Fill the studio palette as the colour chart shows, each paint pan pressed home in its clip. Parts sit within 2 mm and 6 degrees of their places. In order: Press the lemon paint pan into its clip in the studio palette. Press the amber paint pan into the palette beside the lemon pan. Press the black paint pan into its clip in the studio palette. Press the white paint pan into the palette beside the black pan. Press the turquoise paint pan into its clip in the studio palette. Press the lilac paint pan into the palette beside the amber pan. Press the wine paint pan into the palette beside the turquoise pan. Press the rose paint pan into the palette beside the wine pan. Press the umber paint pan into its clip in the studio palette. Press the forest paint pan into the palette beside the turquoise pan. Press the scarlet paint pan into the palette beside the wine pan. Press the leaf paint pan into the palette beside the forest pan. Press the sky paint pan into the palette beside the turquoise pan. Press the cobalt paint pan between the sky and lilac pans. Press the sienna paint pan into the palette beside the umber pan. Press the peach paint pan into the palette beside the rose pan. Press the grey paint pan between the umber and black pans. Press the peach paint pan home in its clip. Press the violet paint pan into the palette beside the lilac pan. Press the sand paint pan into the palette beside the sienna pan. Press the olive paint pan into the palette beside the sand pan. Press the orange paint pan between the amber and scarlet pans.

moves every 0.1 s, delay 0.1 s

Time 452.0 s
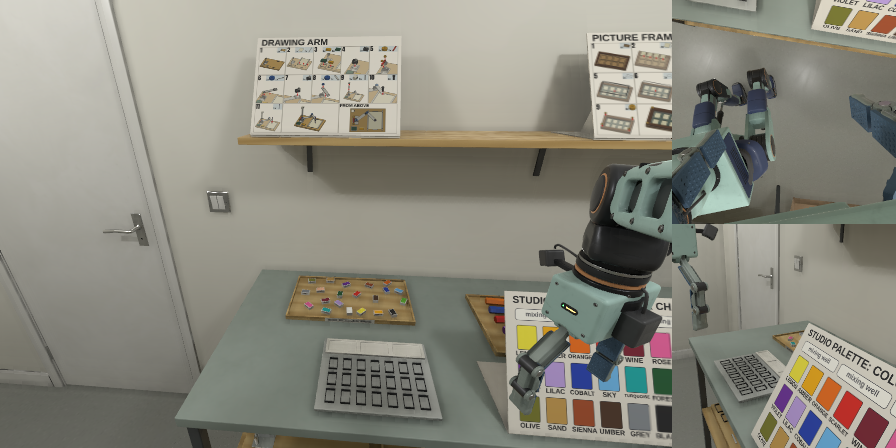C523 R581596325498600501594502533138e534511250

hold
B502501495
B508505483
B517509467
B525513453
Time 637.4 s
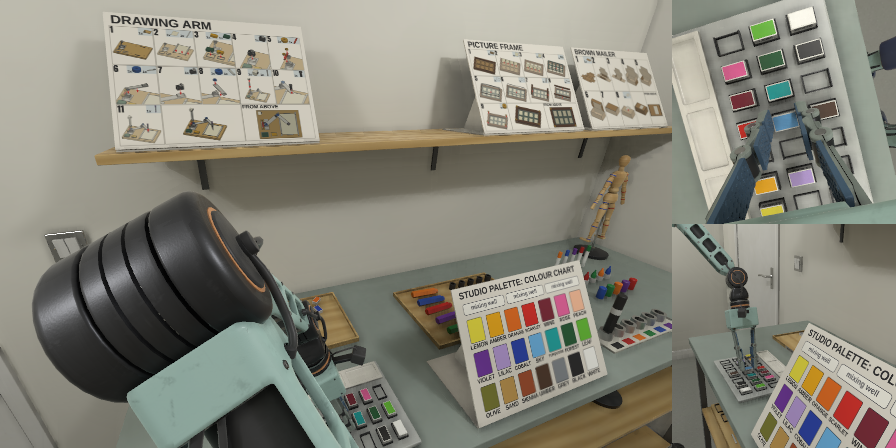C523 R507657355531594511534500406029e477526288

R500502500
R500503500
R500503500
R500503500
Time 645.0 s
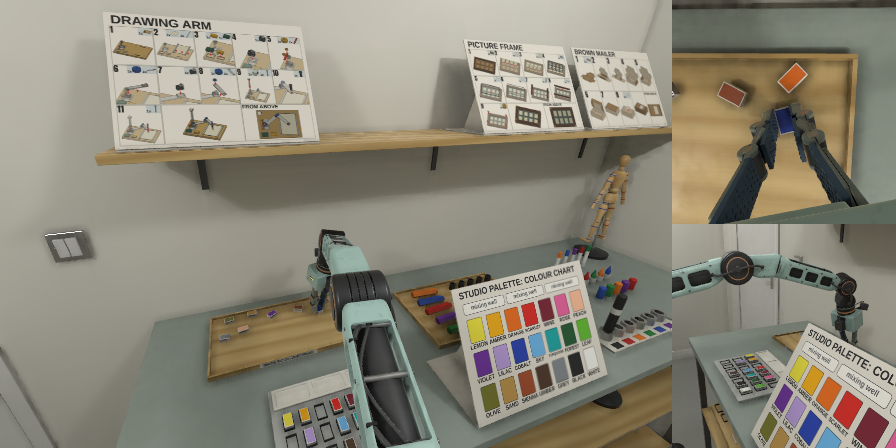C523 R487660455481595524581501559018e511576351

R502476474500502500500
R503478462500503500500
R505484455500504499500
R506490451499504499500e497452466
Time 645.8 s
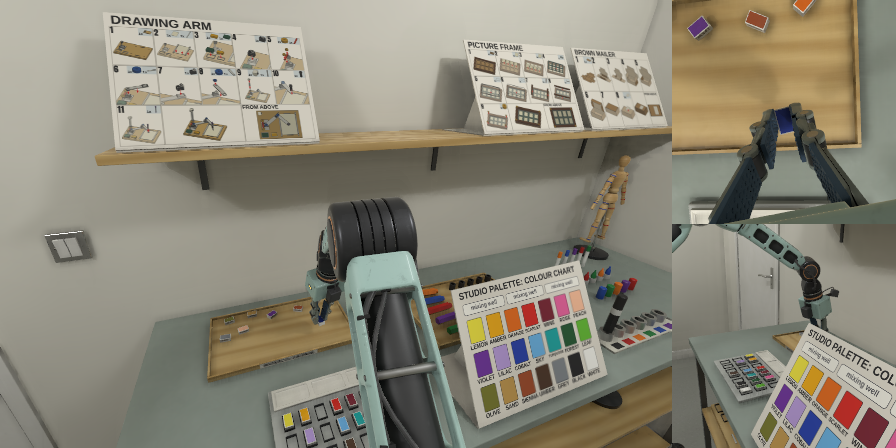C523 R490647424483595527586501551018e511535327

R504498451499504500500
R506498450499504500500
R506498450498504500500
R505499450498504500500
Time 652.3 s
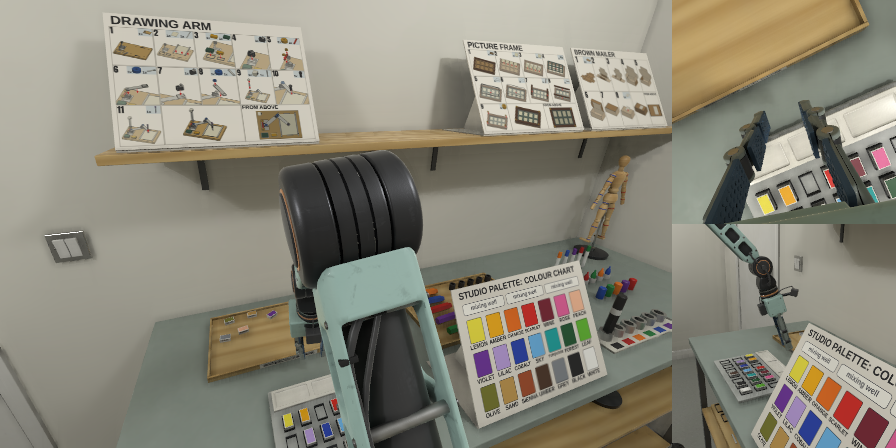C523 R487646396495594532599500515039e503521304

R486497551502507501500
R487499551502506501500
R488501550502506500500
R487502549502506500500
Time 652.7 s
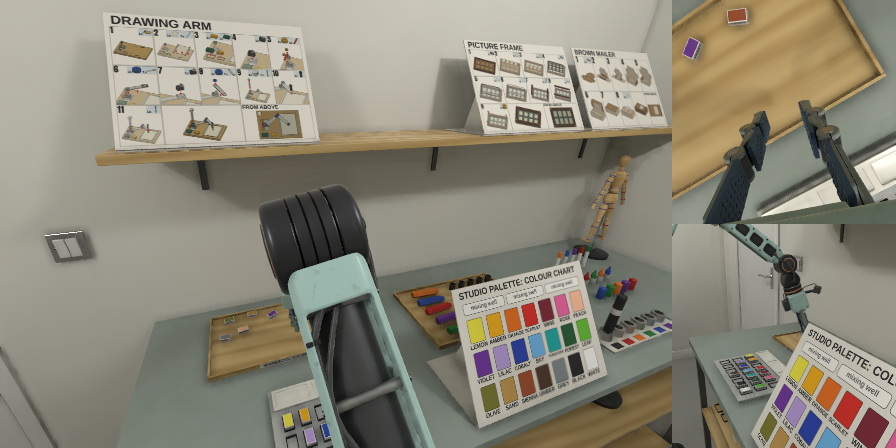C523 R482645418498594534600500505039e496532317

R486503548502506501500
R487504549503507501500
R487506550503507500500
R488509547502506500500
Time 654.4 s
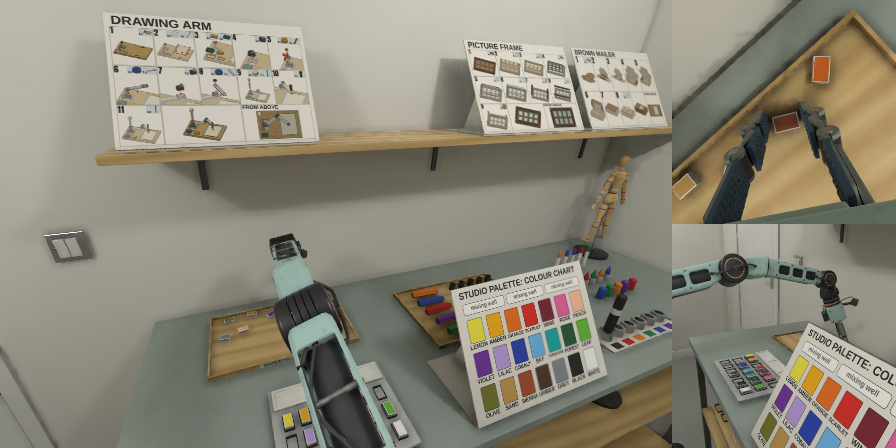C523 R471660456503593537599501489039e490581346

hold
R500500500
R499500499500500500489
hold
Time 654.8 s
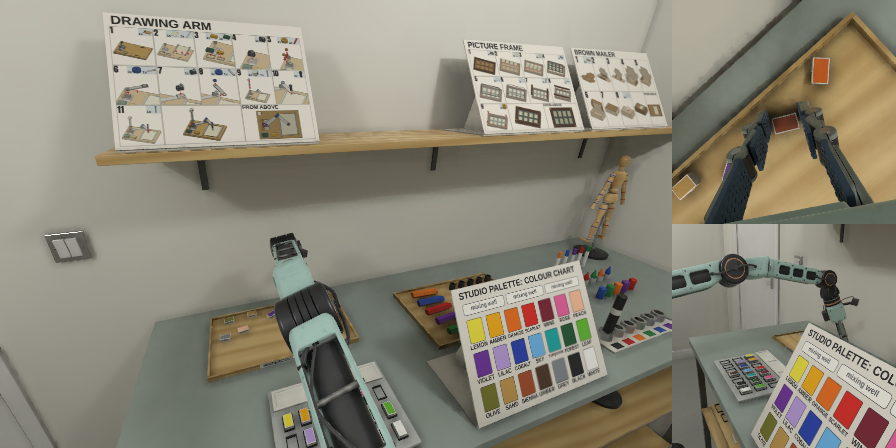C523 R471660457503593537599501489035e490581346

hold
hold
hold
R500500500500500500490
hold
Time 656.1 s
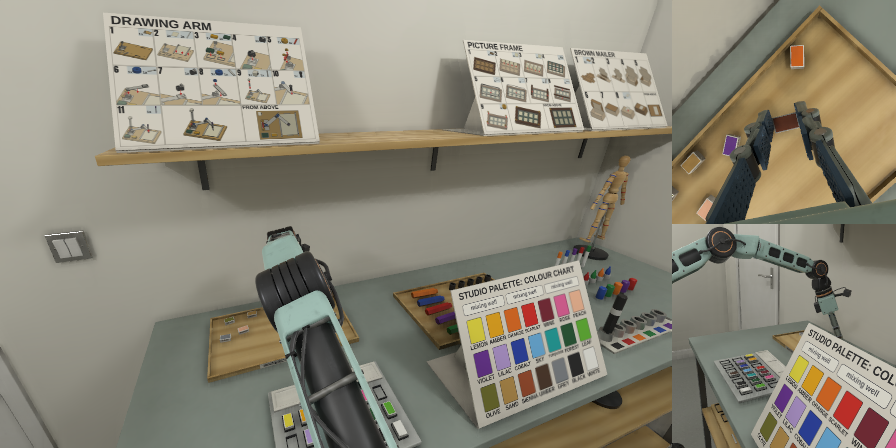C523 R474650446506592538598502479029e486560336

R514492451499515499500e486467464
R514493450499515499500e487472465
R514495449498516500500e489475465
R514497450498516500500e491478467
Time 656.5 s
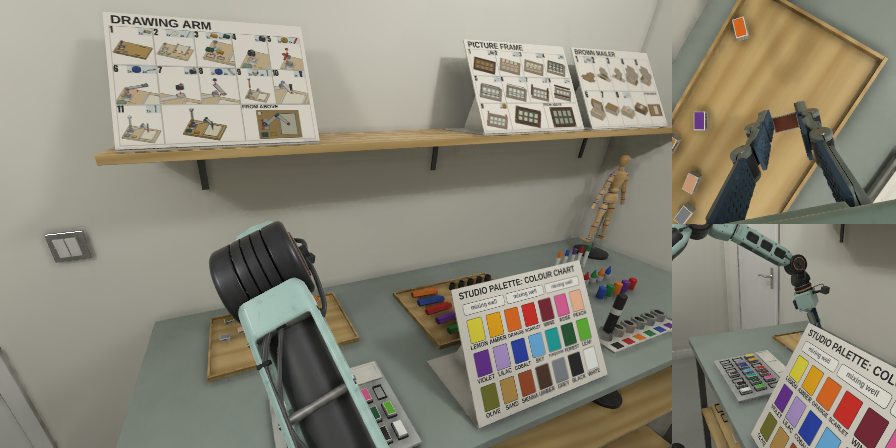C523 R480645424514592536591502458029e481543320

R514499451499515499500
R514499451499515499500
R515499451499516499500
R515500452499516499500
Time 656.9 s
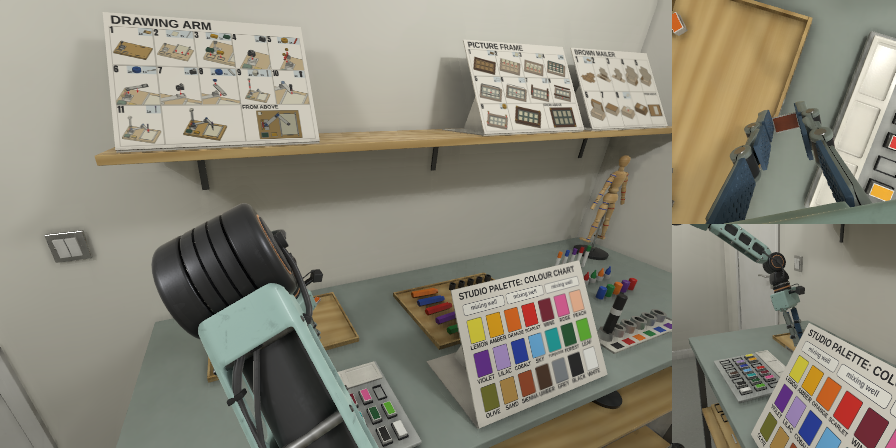C523 R487644401521593531579502439029e478533305

R514501451499515499500
R513501451499515499500
R513501451499516499500
R513501450499516499500
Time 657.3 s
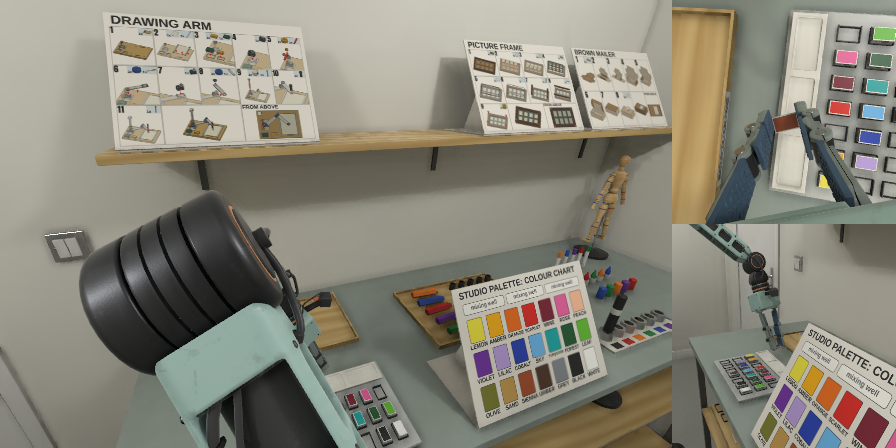C523 R493645379528593526564503423029e478527291

R513502450499515499500
R513504451499515499500
R513507452499515499500
R512513459499511499500
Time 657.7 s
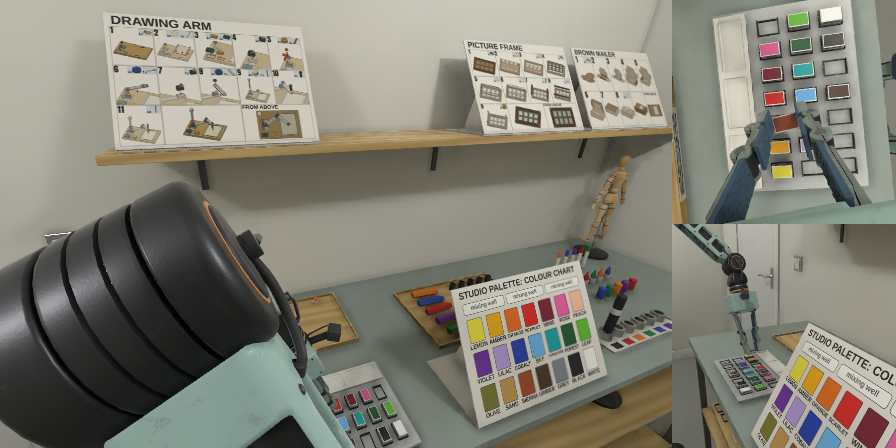C523 R498646357533593519545502411029e480522279

R510518468499507500500
R506518481
R502514491
R499510498
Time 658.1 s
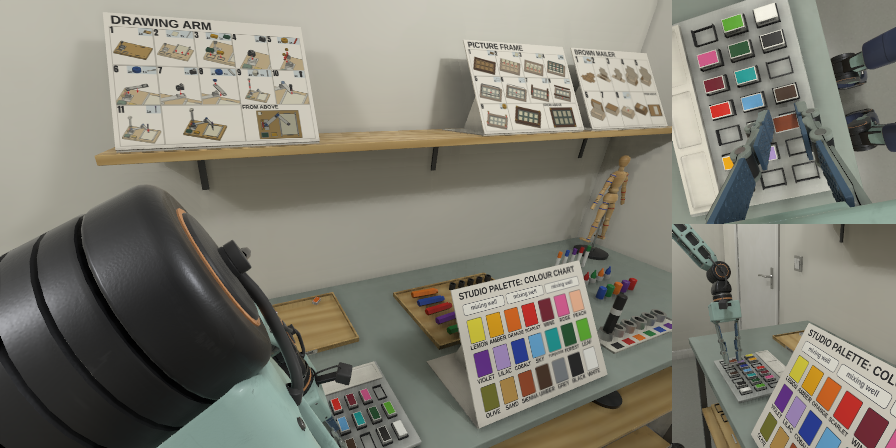C523 R502653342535593514534502406029e480522274

R499507500
R499504500
hold
hold
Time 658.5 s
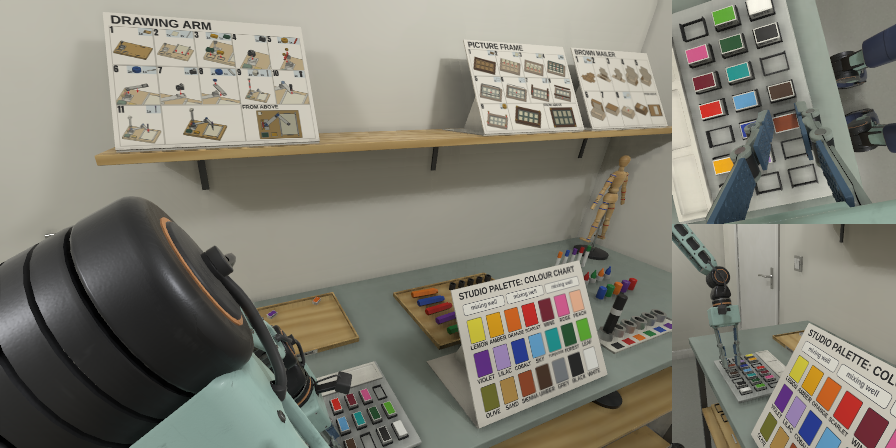C523 R502656342535593514534501406029e477523276

R500500500
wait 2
R501501500
R502502500
R502503499
R500503499
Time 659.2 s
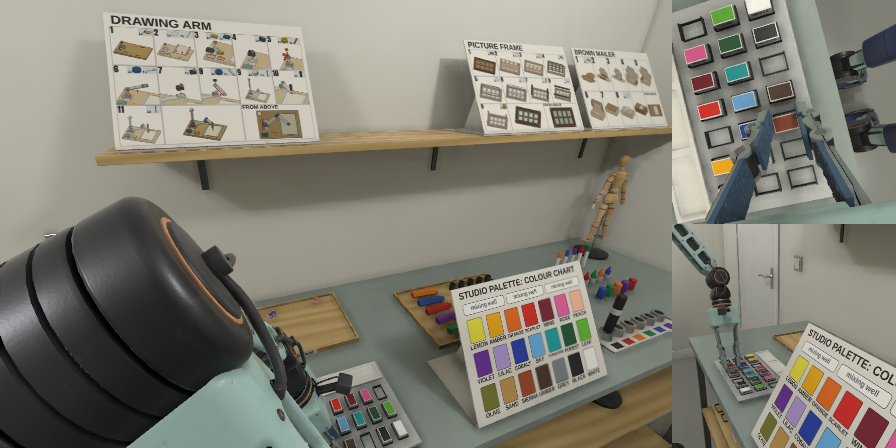C523 R503657341535593514534501406029e477523276

R500503500
R500502501
R500502501
R499502501
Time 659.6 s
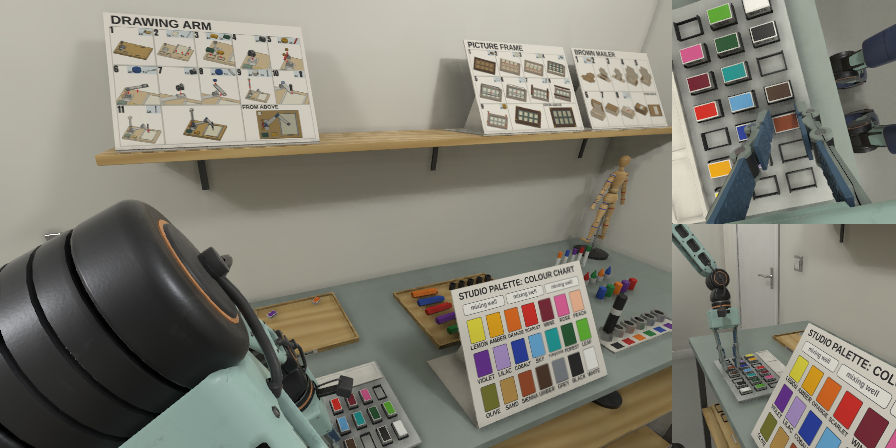C523 R503658341535593514534501406029e476524277

R499503501
R499503501
R500505501
R500506501
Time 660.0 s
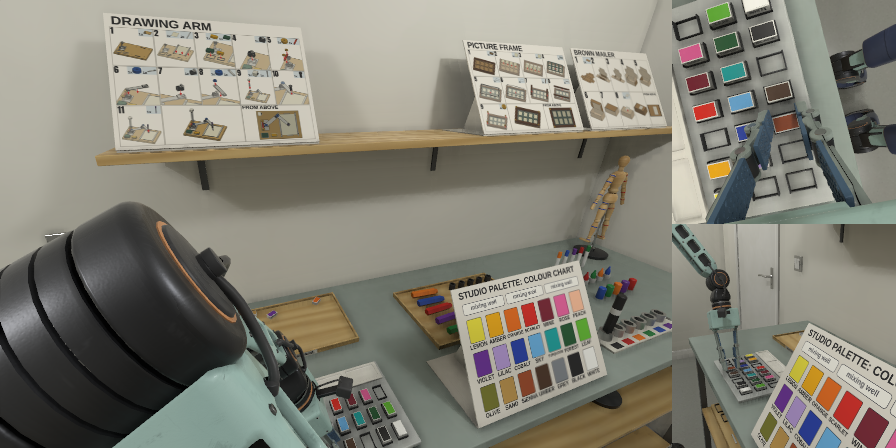C523 R503658341535593514534501406029e476524277

R500508501
R500509501
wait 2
R500506501
R500504501
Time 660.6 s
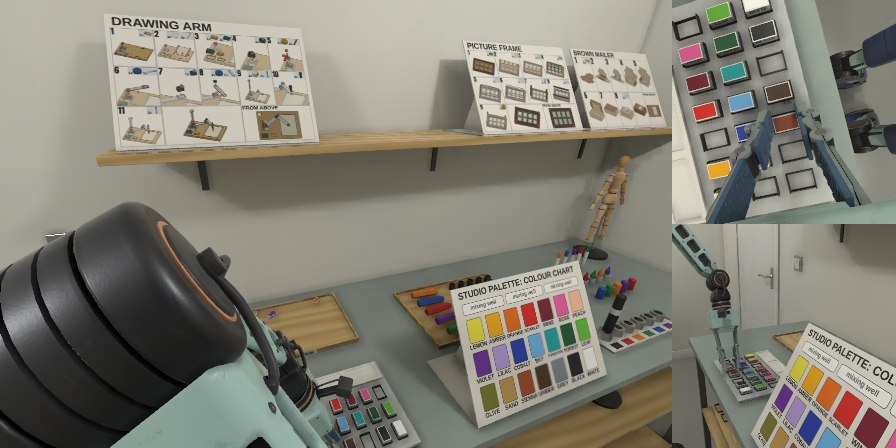C523 R503658342535593514534501406029e476524278

R500502501
R500501501
hold
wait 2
R500501501500500500514
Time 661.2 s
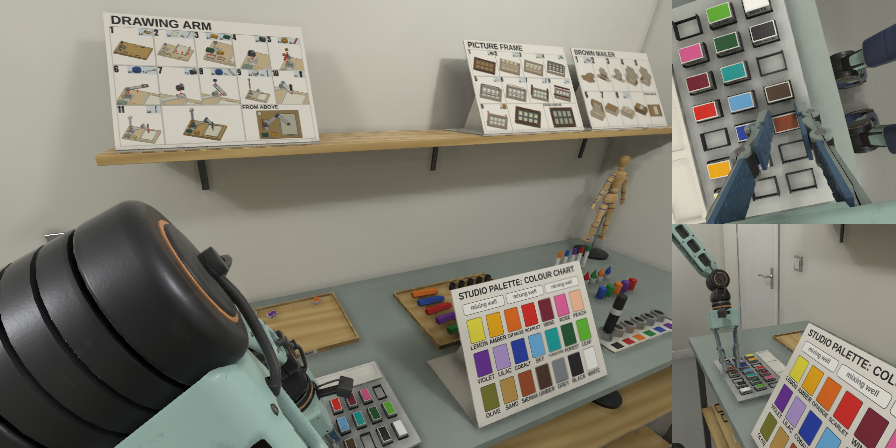C523 R503658341535593514534501406029e476524277

R500501501500500500505
R500501500
hold
hold
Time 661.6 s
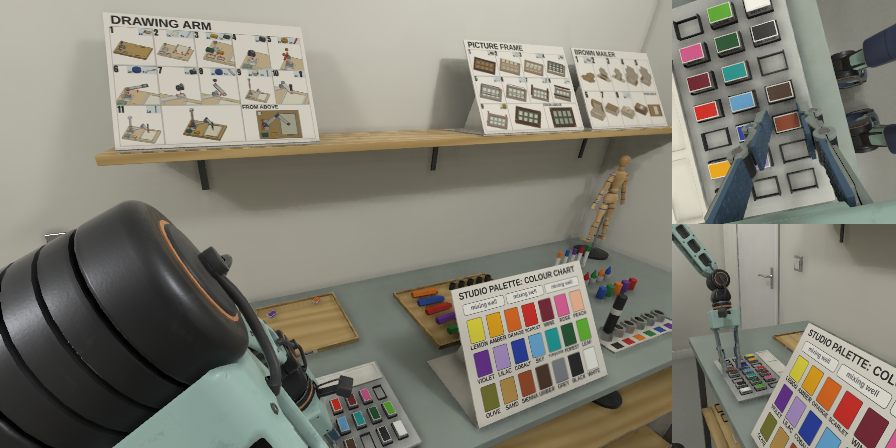C523 R503658342535593514534501406034e476524277

hold
R500495500
R499488502
R493483509500496500500
R486481516500492500500
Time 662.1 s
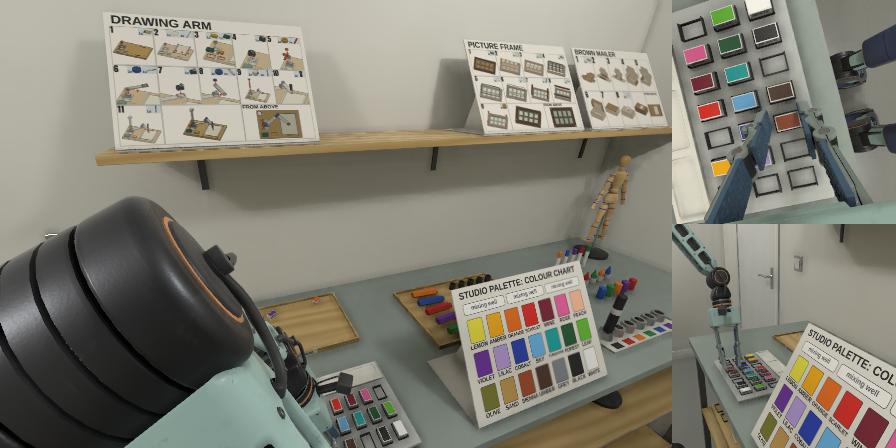C523 R502656342535593514534501406034e478523276

R481484523499487500500
R478489527498484500504
R478492530498483500500
R478494531499483501500
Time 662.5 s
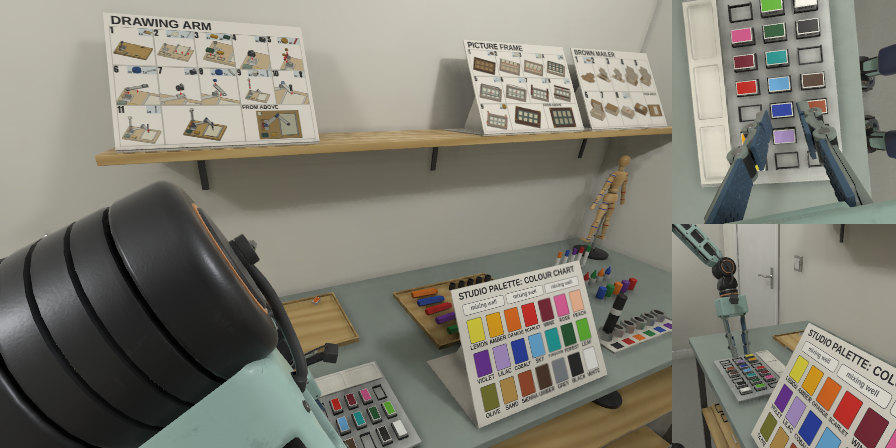C523 R495649352532593518550500414036e480522277

R477495530499483501500
R476496530499482501500
R475498530499482501500
R475498530499482501500
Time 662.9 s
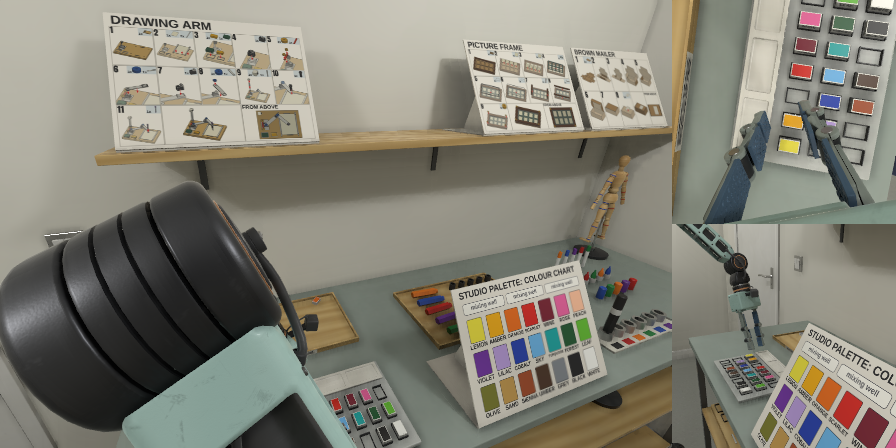C523 R485646365526594523571498430038e480524284

R476497530499482501500
R476497530499483501500
R475498530499483501500
R475499529499482501500
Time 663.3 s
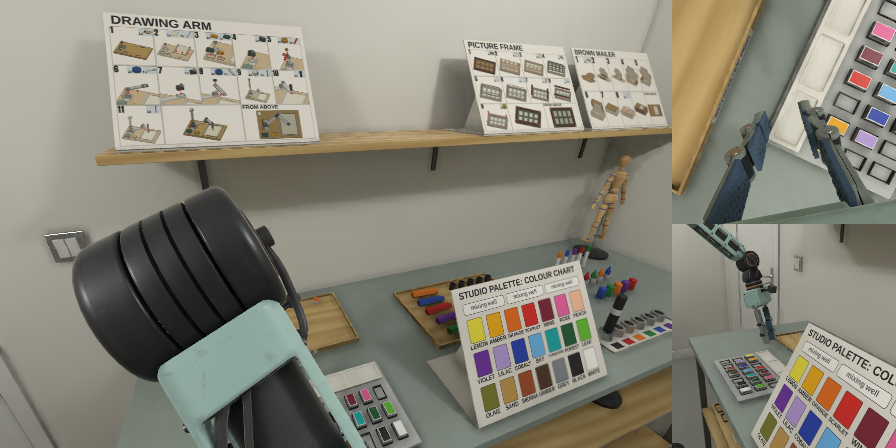C523 R474645379518595527587497451038e479527292

R475500528499482502500
R476500528499482502500
R476500529499482501500
R476501529499483501500
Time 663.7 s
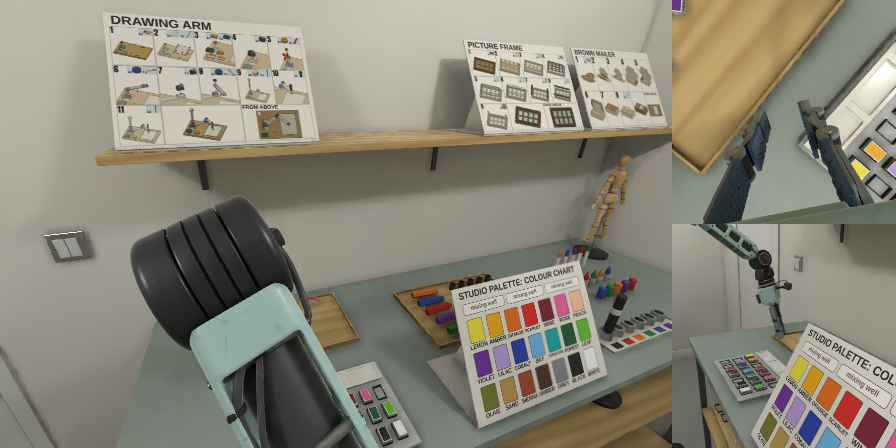C523 R463645393509595528597497477038e479531302

R476502529499483501500
R476502530499482501500
R476502530499482502500
R476503530499483502500
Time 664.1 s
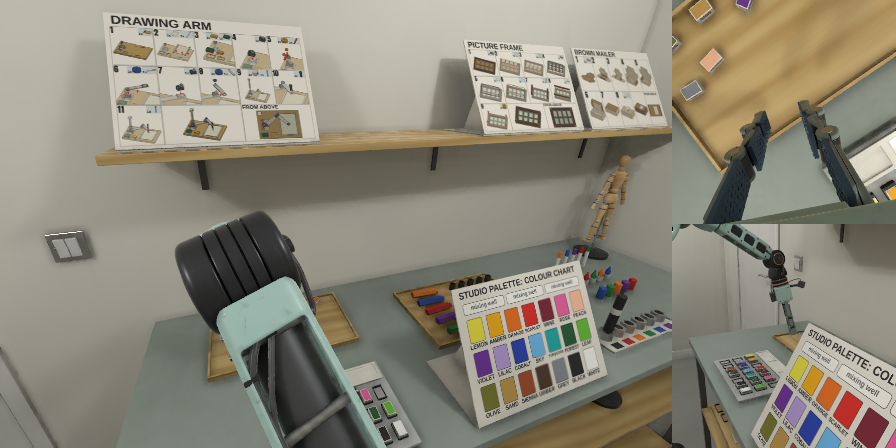C523 R452646406502596527600497504038e479539313

R476504530499483501500
R476505530499482501500
R476506529499482501500
R477508527499484502500
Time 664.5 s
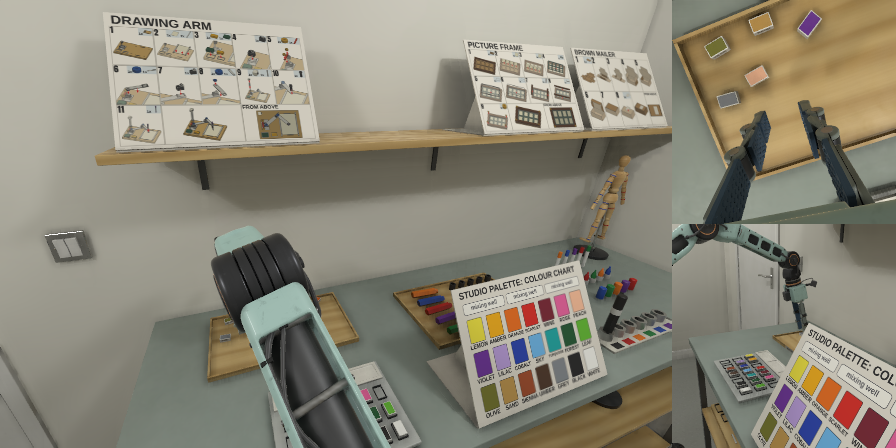C523 R441647419494597524595499530038e479551326

R479515525499488502500
R483519522500493501500
R490519514501497501500
R495515505501499501500
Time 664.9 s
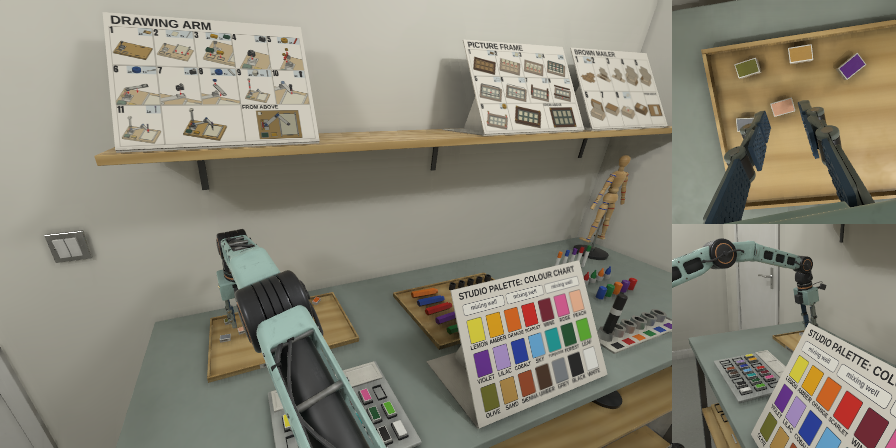C523 R432653430489597520588501547038e479572338

R499509502
R500508501
R500507501
R500505500
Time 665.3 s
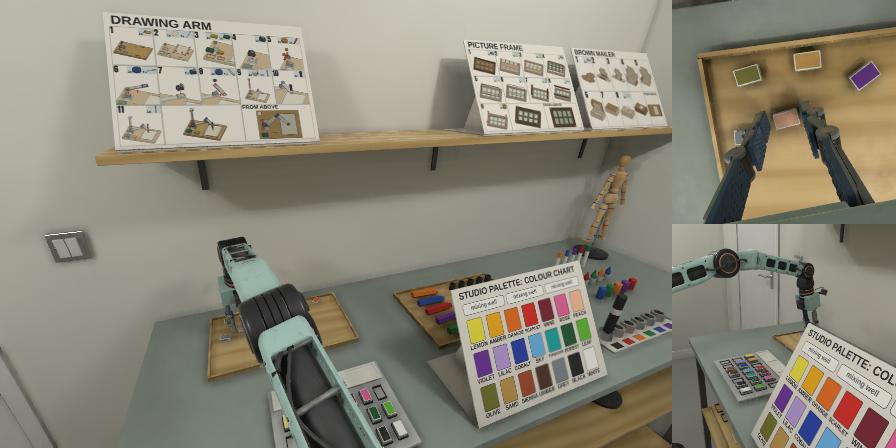C523 R430659432488597520588501548038e478577339

R500503500
hold
hold
R500499500500500500497
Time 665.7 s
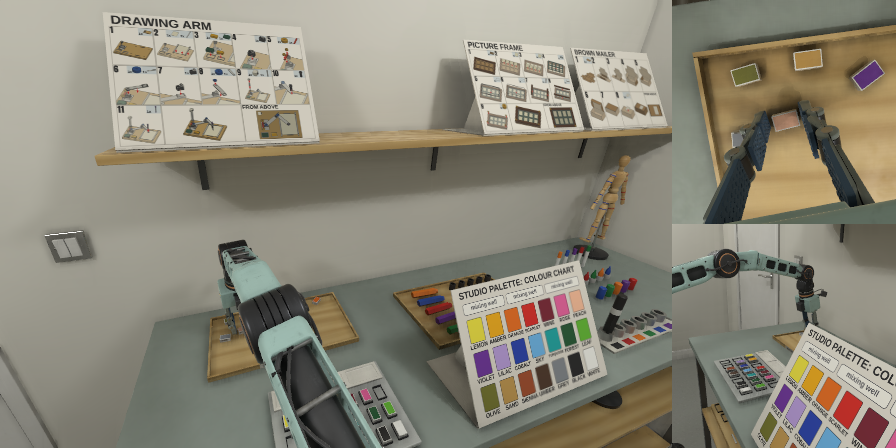C523 R430660432488597521588501548038e478577339

R501499500
R501499500500500500488
hold
hold
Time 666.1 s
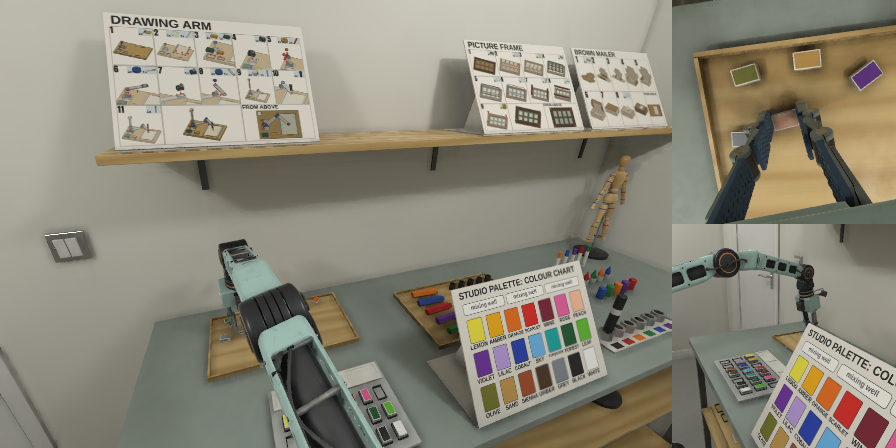C523 R431660432488597521588501548030e478577339

hold
hold
R500500500500500500490
hold
hold
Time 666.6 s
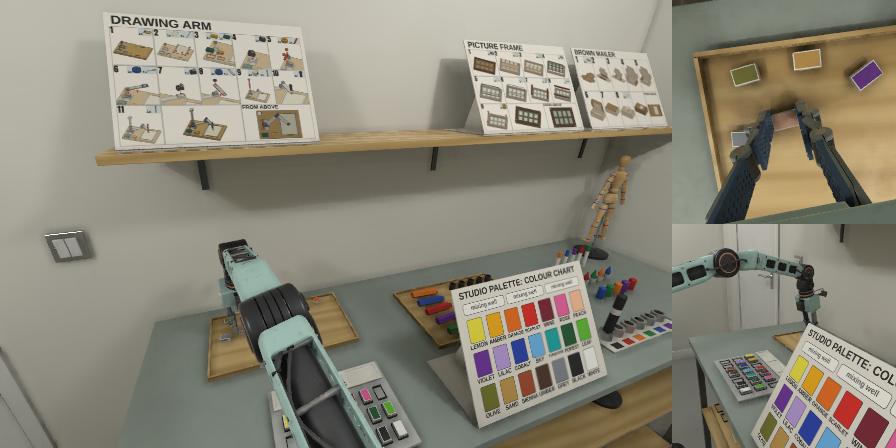C523 R431660432488597521588501548029e479577339

R500495500
R502488499
R510481495500504500500
R519479491500509500500
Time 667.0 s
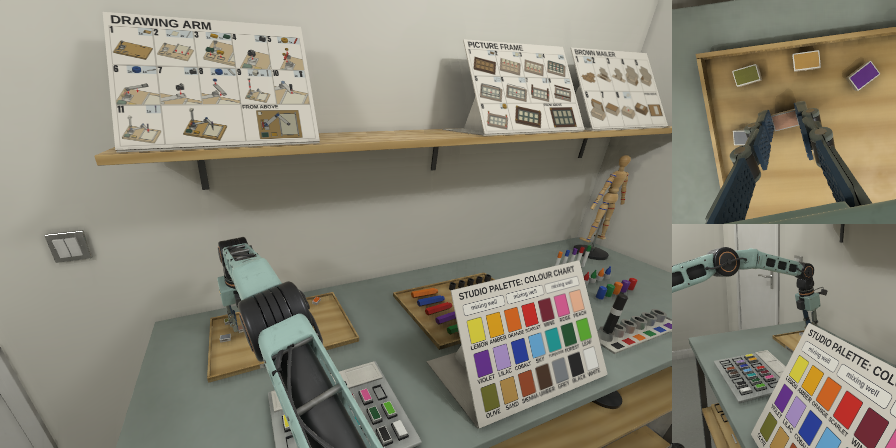C523 R431657432488597521588501548029e479575339

R526481487500513500500
R531487483499516499500
R532490481499517499500
R532491481500517499500e501470479
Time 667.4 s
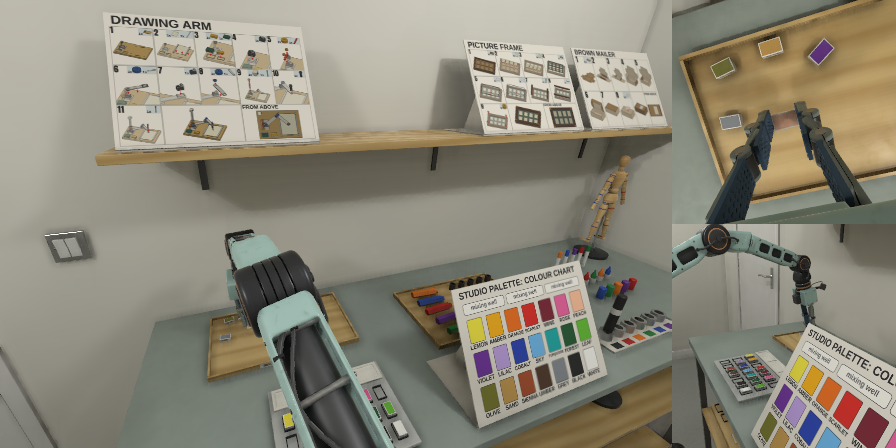C523 R442650426491597523595501531029e481557332

R532493482500518499500e501474480
R532495482499518500500e502478482
R534496482499517500500e503480483
R534496482499517499500e504482484
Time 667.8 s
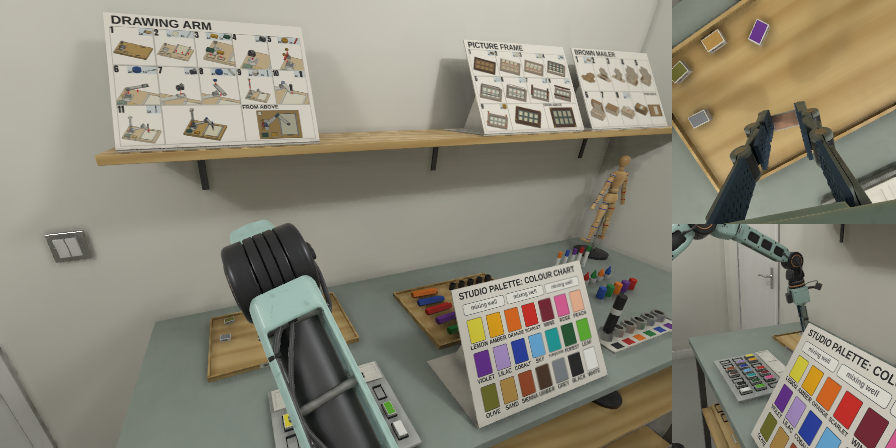C523 R457647418497597524600501504029e483544323

R533496482500518499500
R533497482500518499500
R534498483499518499500
R534498483499517500500
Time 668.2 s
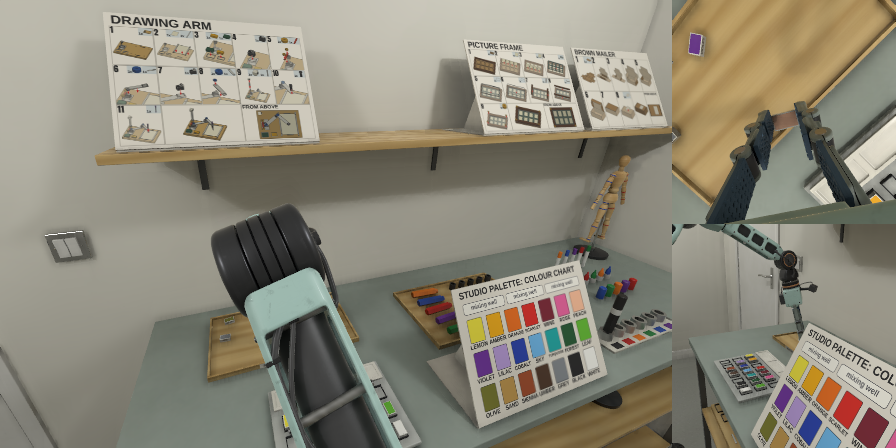C523 R472645409504597525597501478029e485536316

R534499482500517500500
R533499481500518499500
R532499481499518499500
R532499482499517500500
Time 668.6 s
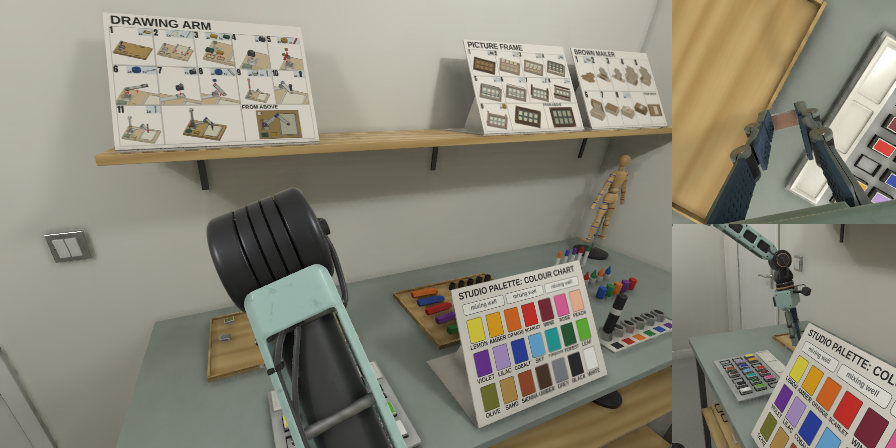C523 R487644401510597523588502453029e487531310

R532500482500517500500
R532501483500518499500
R533502483499518499500
R533502483499517500500
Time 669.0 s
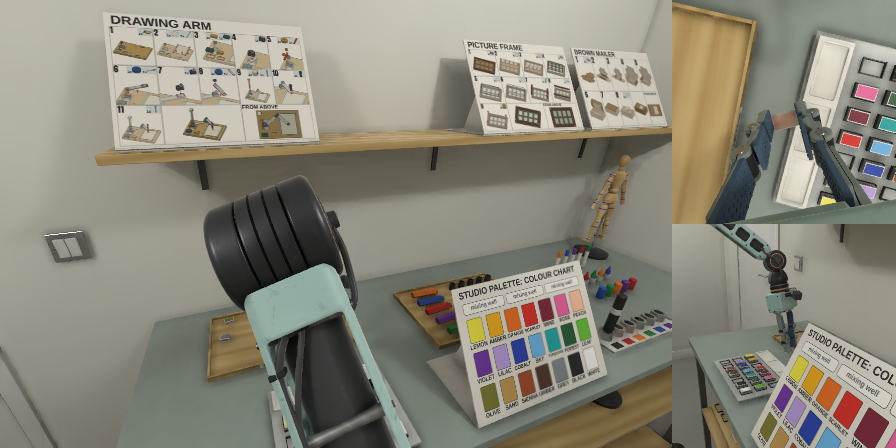C523 R501644392516597519572502431029e489528306

R533502483500517500500
R533503481500518499500
R532505481500518499500
R532508481500516500500
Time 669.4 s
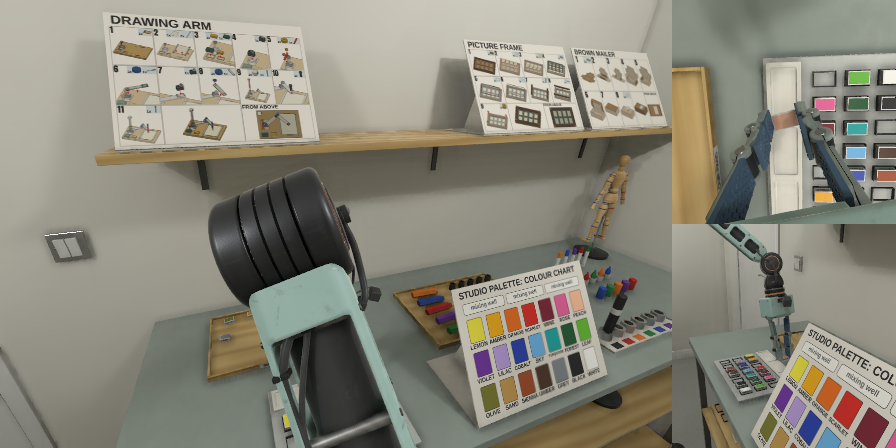C523 R516646384520597514551502414029e491526304

R530514484500512500500
R525519486499508500500
R514518492
R505514497500501499500
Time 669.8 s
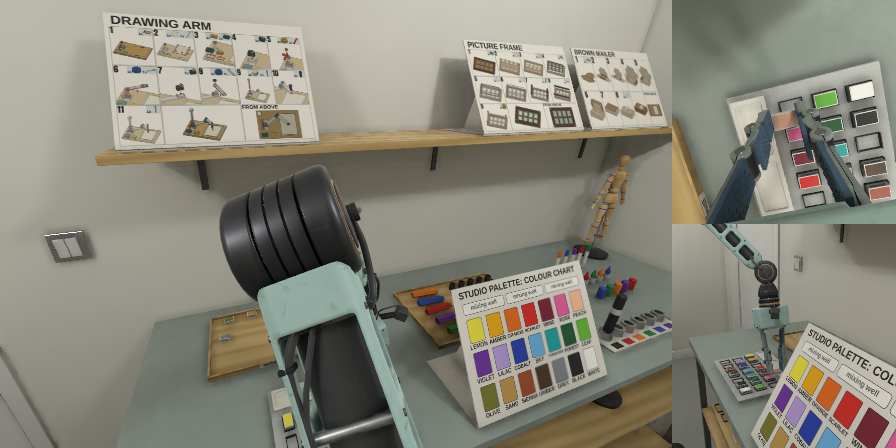C523 R528651376522597509534501406029e493526306

R501510499
R499506500
R500503501
hold
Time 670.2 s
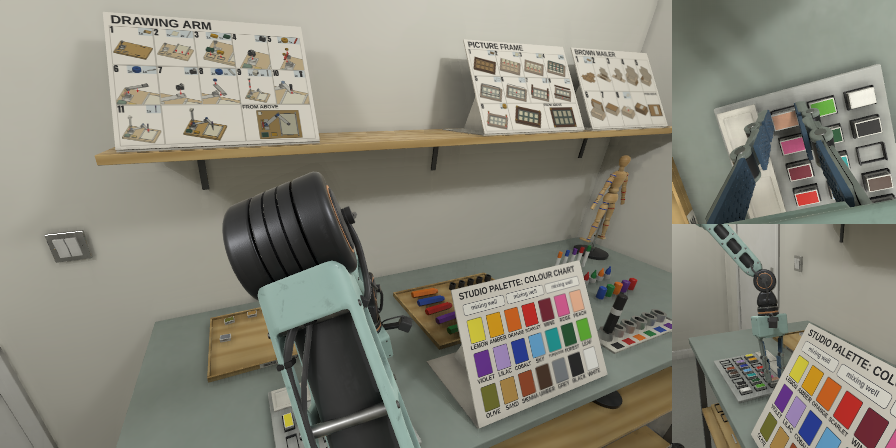C523 R529656375523597509533501406029e492528309

hold
hold
R500501500
R500502500
R500503500
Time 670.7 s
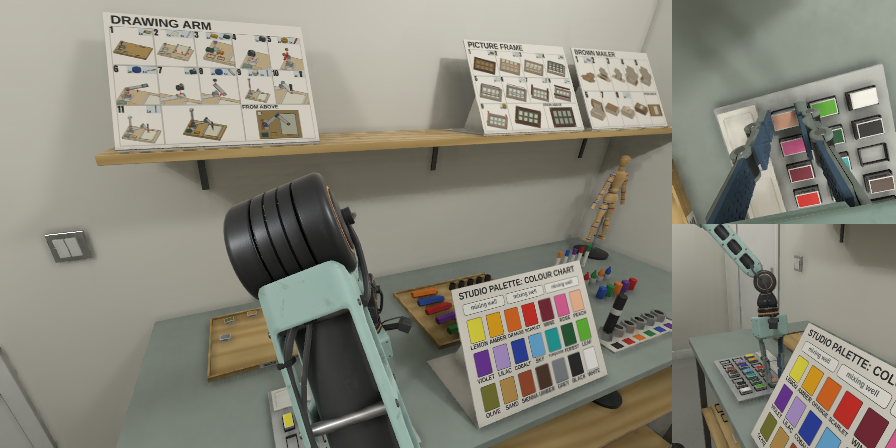C523 R529657376523597509533501406029e492528309

hold
R500502500
hold
R500502501
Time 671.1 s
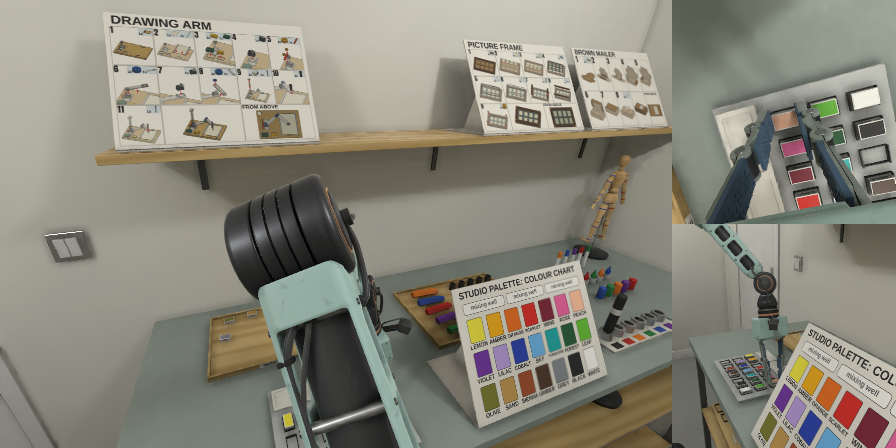C523 R530658375523597509533501406029e492528310

R500502501
R500503501
R500503501
R500504501
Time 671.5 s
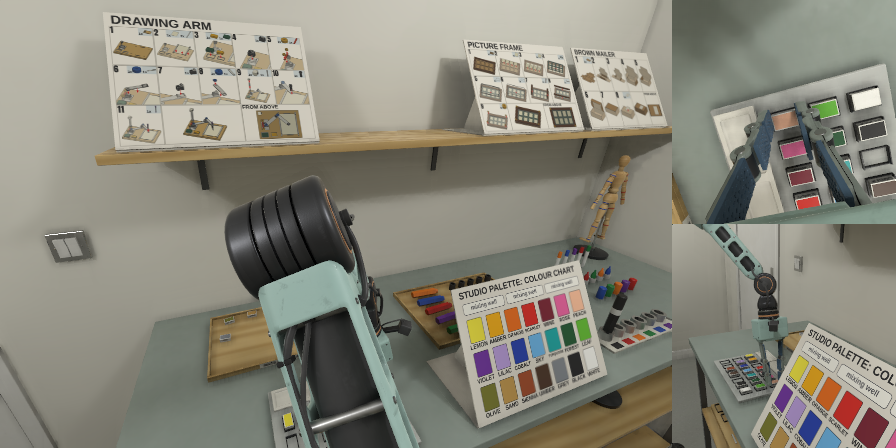C523 R530658376523597509533501406029e492529310

R500505501
R500506501
R500507501
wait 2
R500505501
R500502501
R500501501
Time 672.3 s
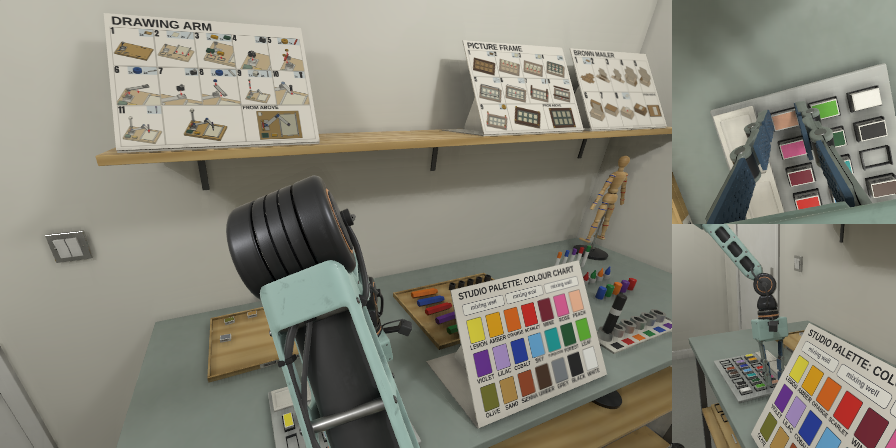C523 R530659376523597509533501406029e492529311

R500500501
R500499501
hold
R500499501
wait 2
R500497501
